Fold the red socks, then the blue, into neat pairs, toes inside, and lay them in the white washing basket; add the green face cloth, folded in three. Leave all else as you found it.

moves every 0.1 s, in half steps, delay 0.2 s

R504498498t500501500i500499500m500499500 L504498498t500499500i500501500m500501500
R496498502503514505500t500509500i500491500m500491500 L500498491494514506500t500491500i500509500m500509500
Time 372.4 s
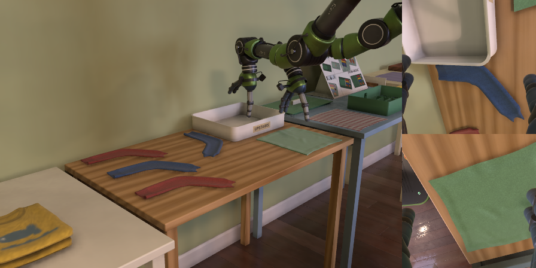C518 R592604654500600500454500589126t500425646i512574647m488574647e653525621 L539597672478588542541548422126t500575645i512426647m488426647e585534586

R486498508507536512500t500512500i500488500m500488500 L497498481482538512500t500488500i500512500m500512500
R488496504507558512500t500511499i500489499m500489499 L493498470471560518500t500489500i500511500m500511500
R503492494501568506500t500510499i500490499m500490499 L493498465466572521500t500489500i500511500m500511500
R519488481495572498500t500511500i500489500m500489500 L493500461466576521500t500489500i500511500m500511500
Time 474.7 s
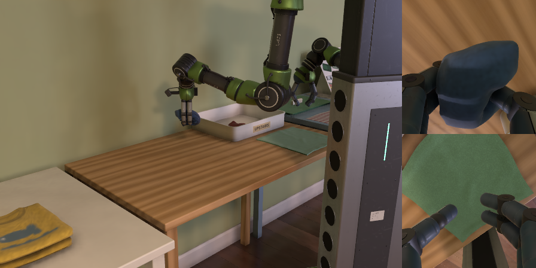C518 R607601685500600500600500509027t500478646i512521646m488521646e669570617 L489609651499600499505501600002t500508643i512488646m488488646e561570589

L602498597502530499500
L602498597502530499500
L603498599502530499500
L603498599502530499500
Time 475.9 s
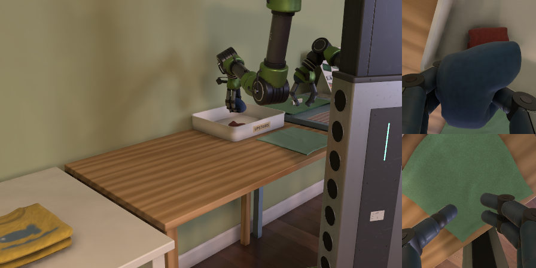C518 R607601685500600500600500509027t500478646i512521646m488521646e669570617 L539609699499600499552501586001t500507642i512489646m488489646e559568604

L604496596502530499500
L604498596502530499500
L602498597502530499500
L593498589502526499500
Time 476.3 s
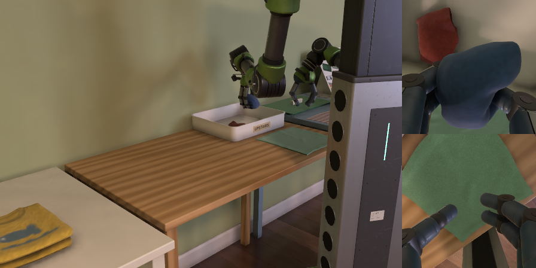C518 R607601685500600500600500509027t500478646i512521646m488521646e669570617 L555609715499600499565501576001t500507642i512489646m488489646e560565618

L566496560502518499500
hold
Lt500483491
hold
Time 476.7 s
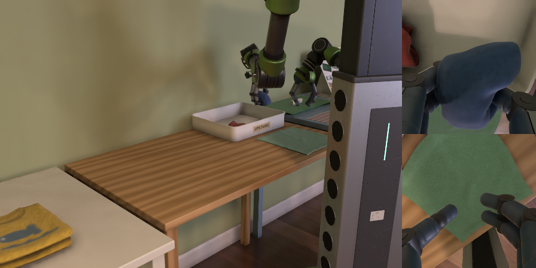C518 R607601685500600500600500509027t500478646i512521646m488521646e669570617 L567609727499600499573501568001t500506642i512489646m488489646e562560628

hold
hold
hold
L499532498
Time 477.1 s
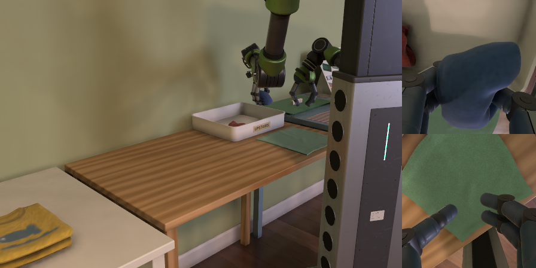C518 R607601685500600500600500509027t500478646i512521646m488521646e669570617 L568609727500600500574500567001t500506642i512489646m488489646e562560629

L499566498
L499594498
L501600497
L501590497
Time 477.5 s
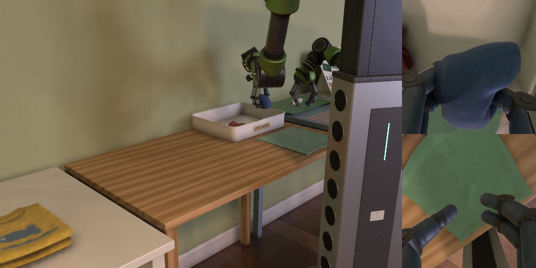C518 R607601685500600500600500509027t500478646i512521646m488521646e669570617 L567617727500600500574500567001t500506642i512489646m488489646e562560629

L501578497
L501564497
L501552497
L501534497
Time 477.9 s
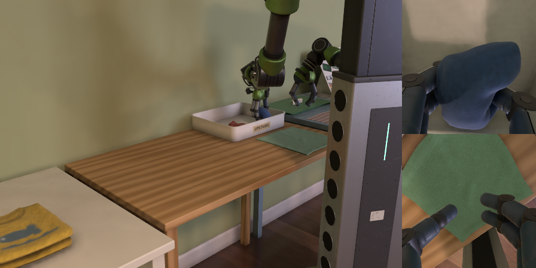C518 R607601685500600500600500509027t500478646i512521646m488521646e669570617 L567631727500600500574500567001t500506642i512489646m488489646e562559630

hold
hold
hold
hold
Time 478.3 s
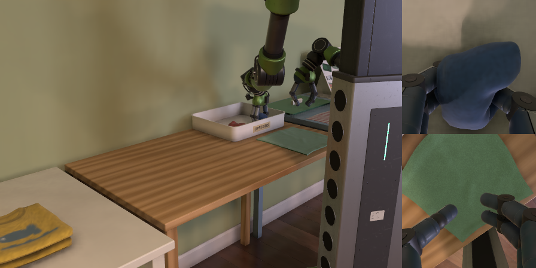C518 R607601685500600500600500509027t500478646i512521646m488521646e669570617 L567635727500600500574500567000t500506642i512489646m488489646e562559631

Lm500518492
Lt500493497i500507497m500508497
Lt500521505i500482502m500482502
Lt500545504i500467502m500467502
Lt500545503i500459500m500459500
Lt500532499i500470499m500469499
Lm500484498
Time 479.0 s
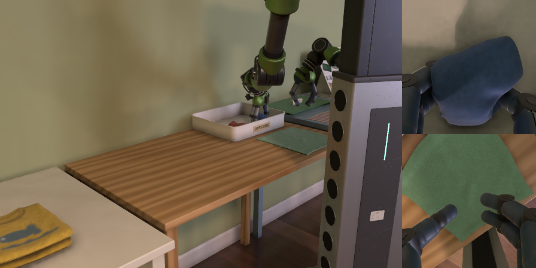C518 R607601685500600500600500509027t500478646i512521646m488521646e669570617 L567635727500600500574500567051t500535647i512467648m488467649e562559631

Lt500505499
hold
L500494500
L500486500
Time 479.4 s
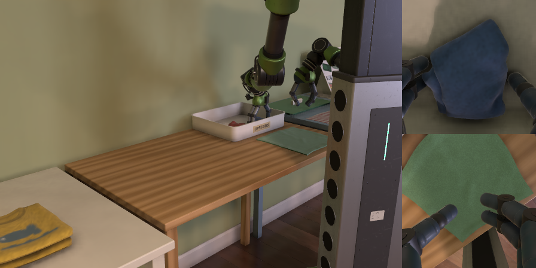C518 R607601685500600500600500509027t500478646i512521646m488521646e669570617 L567635727500600500574500567094t500556646i512445647m488445647e562559631

L500468500
L501448497
L501428497
L501414497
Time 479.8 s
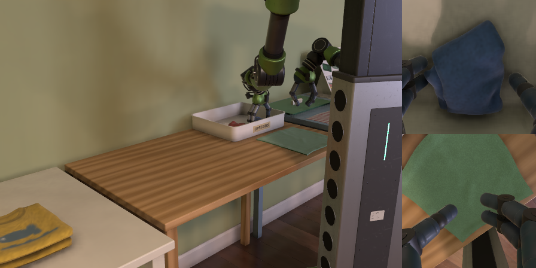C518 R607601685500600500600500509027t500478646i512521646m488521646e669570617 L567632727500600500574500567095t500556646i512445647m488445647e562559630

R506500499 L498410505507506501500
R515502499500502500500 L491410514515516503500
R534504500500506500500 L482424512523540506500
R555508500501510502500 L471442502526564511500
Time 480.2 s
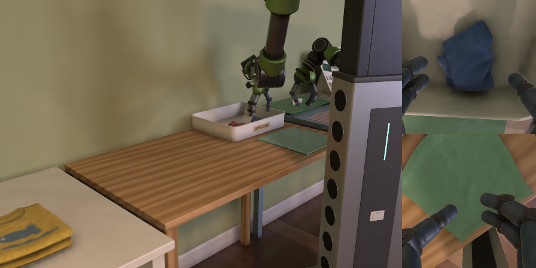C518 R608601685500600500600500509027t500478646i512521646m488521646e669570616 L567618728499600504576498565095t500556646i512445647m488445647e562560628

R573512501501512502500 L464462488528586519500
R585514502501514502500 L459474479528598526500
R590516502500516500500 L456484474526604531500
R592516503502516499500 L454488473524606537500
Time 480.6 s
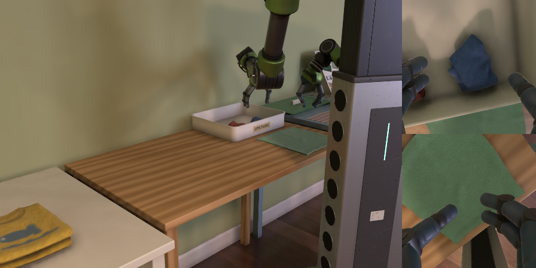C518 R616603686499600500600501504027t500478646i512521646m488521646e672570613 L562610728496598518593497536095t500556646i512445647m488445647e560561627

R587516501502516499500 L459492474524606540500
R580514500502516499500 L470494478522604545500
R564510497500516500500 L489496483521602548500
R549510494500516500500 L509498486522600549500
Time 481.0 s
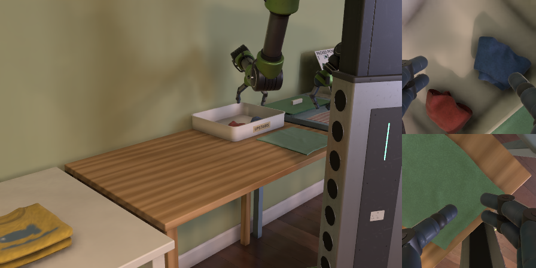C518 R632606686499600501600501494027t500478646i512521646m488521646e675570604 L554608724492592538594520472095t500556646i512445647m488445647e558562624

R538508491500516500500 L527496490523598551500
R533508489500516500500 L538496491524596553500
R530508488501516502500 L548492488523594556500
R528508489503516501500 L552488483523594556500
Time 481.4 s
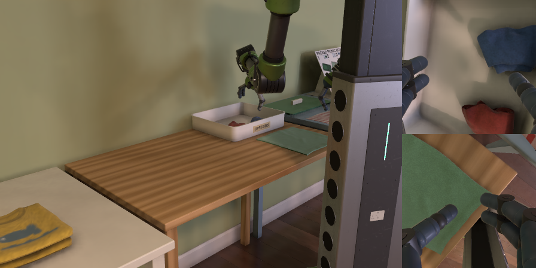C518 R639607686498600501599502485027t500478646i512521646m488521646e675570600 L557608723492584554556549433095t500556646i512445647m488445647e561564619

R528506489503516501500 L560490468517592557500
R528504489500514500500 L562492451510592556500
R530502488500516500500 L564496425501590556500
R530502488500516500500 L563500402493592554500
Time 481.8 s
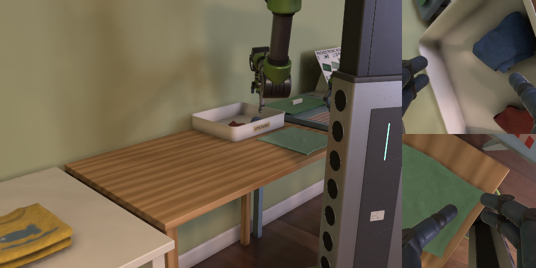C518 R644608684498600502597503476027t500478646i512521646m488521646e676569595 L566606719499576565499565424095t500556646i512445647m488445647e566567611

R530500488501516502500 L560504384485592553500
R529500487501516502500 L557506369481594553500
R527500488501516502500 L553506362478594553500
R524502489500516500500 L551508359477596551500
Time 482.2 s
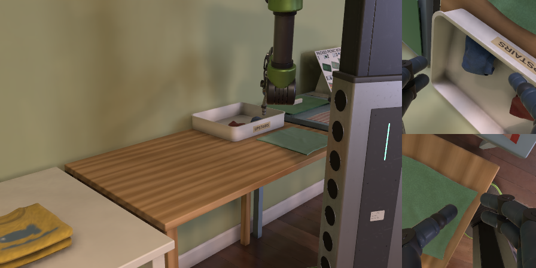C518 R649609682497600502595504468027t500478646i512521646m488521646e675569591 L576607702508580559443552437095t500556646i512445647m488445647e567570597

R513508486500516500500 L559512361477600546500
R502516483500514500500 L569522363478602544500
R487526480501516502500 L579530364478604539500
R476534477501516502500 L583536367478604539500
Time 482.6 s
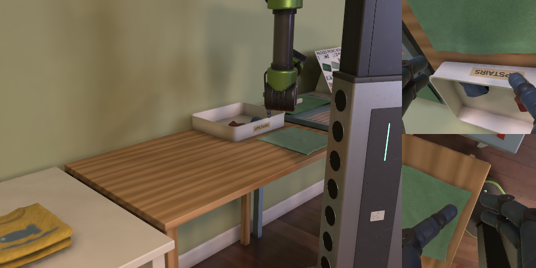C518 R652610681497600502591504459027t500478646i512521646m488521646e675568587 L586609679513590542407525475095t500556646i512445647m488445647e564570582

R469538476501516502500 L574540363473606539500
R466538475501516502500 L560544359468608542500
R466540475501516502500 L546544362466608543500
R466540475501514502500 L539540374468606542500
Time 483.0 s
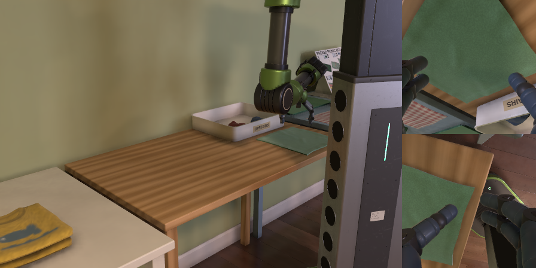C518 R648615678496600502588505452027t500478646i512521646m488521646e676566583 L597615660512596524403506523095t500556646i512445647m488445647e557569575

R476530481501512502500 L529530410476582531500
R484516488
R494506494 L507508480
R499500498500500500500
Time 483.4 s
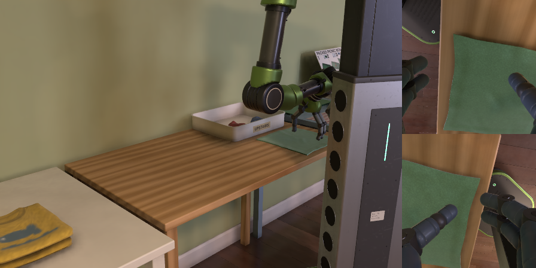C518 R643621674495600503583505445027t500478646i512521646m488521646e681565579 L603621640496600505431494572095t500556646i512445647m488445647e548568573

R500500500 L501500497
hold
Lt500494500i500506500m500506500
R499502498 L500502500t500488500i500511500m500512500
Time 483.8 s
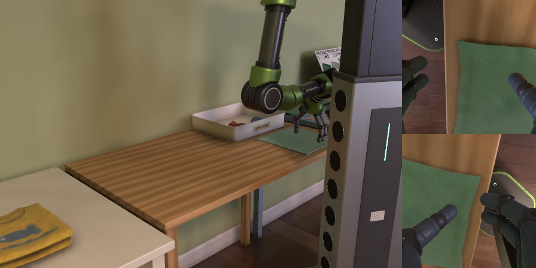C518 R643621674496600503583505445027t500478646i512521646m488521646e681565579 L603621639496600504433494574095t500556646i512445647m488445647e548568573

R499504498 L500504500t500488500i500511500m500512500
R499506498 L500508500t500488500i500511500m500512500
R500514500 L501514497t500488500i500512500m500512500
R500528500 L501528497t500488500i500512500m500512500
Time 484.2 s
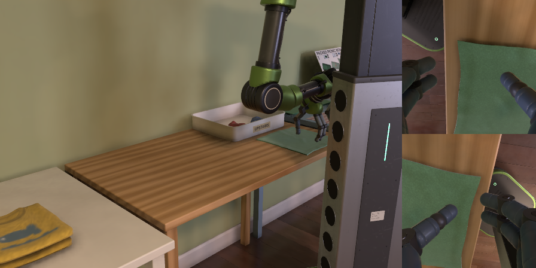C518 R643622674496600503583505445027t500478646i512521646m488521646e681565579 L603622639496600504433495574069t500543646i512456647m488457647e548568573

R501542502 L501540497t500488500i500512500m500512500
R502552499 L501552497t500488500i500512500m500512500
R502556499 L501556497t500498500i500502500m500501500
R502552499 L501552497t500490497i500508498m500507498
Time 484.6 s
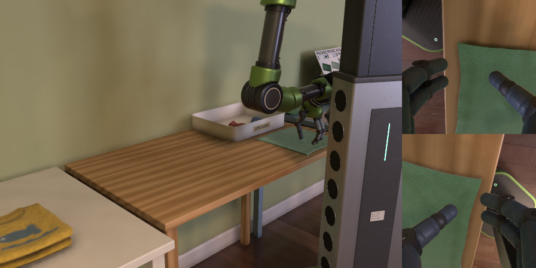C518 R643626674495600503583505445027t500478646i512521646m488521646e681565579 L603626639496600504433494574044t500530646i512469647m488470647e548568573

R500544500 L499546498t500496500i500506500m500505500
R500538500 L499538498t500492498i500507499m500507499
R500532500 L499532498t500501501i500500501m500500501
Lt500496499i500503499m500503499
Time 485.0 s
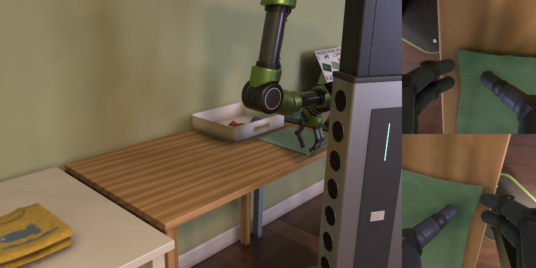C518 R643635674495600503583505445027t500478646i512521646m488521646e681565581 L603636639496600504433495574027t500522645i512478646m488478646e548568574

Lt500502501i500500501m500500501
Rt500499500m500501500 Lt500502501
Ri500501501 Lt500503501
Rt500499500m500501501 L498506501t500503501
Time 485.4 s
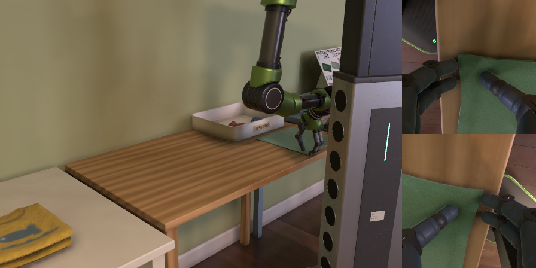C518 R643637674495600503583506445026t500478645i512521646m488521646e681565581 L604637639497600504433495574025t500522645i512479646m488479646e549568574

Rt500502500i500499501m500499501 Lt500500501i500502501m500501501
Rt500504501i500496501m500496501 Lt500496500i500504500m500504500
R497506499t500504500 L497506504i500505500m500505500
R496508502t500505500i500495500m500495500 L496506505t500495500i500505500m500505500
Rt500506500i500494500m500494500 L496506505t500495500i500505500m500505500
R496508502i500494500 L495506503i500504500m500505500
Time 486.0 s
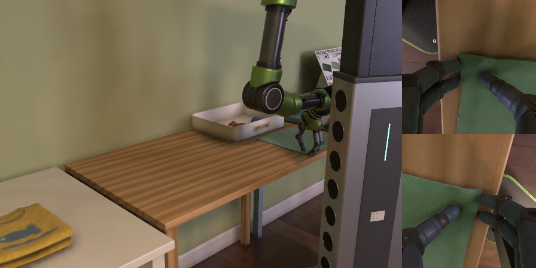C518 R643637674496600503583505445021t500480646i512519647m488519647e681566581 L604637639496600504433495574020t500519645i512482646m488483646e549568574

R496508500t500505500i500495500m500495500 L495506503t500495500i500505500m500505500
R497508499t500499500i500495500m500495500 L496506502i500504500m500505500
R497508499i500495500m500495500 L496506502t500496500i500504500m500505500
Rt500498500i500495500m500495500 Lt500501500i500505500m500505500
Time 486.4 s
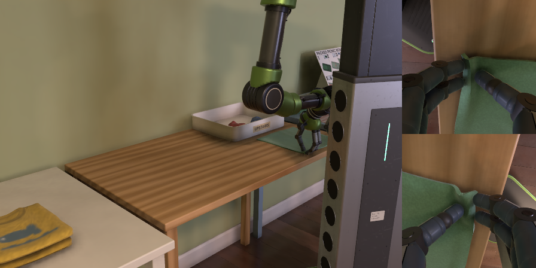C518 R642637675495600504583506445010t500485645i512512647m488513647e681566581 L603637640496600504432494574010t500515645i512487646m488488646e549568574

R498506501i500495500m500495500 L496506502i500505500m500505500
R496506502i500495500m500495500 L496506502i500505500m500505500
Ri500495500m500495500 L495506503t500502501i500505500m500505500
R495506503i500495500m500495500 L495506503i500505500m500505500
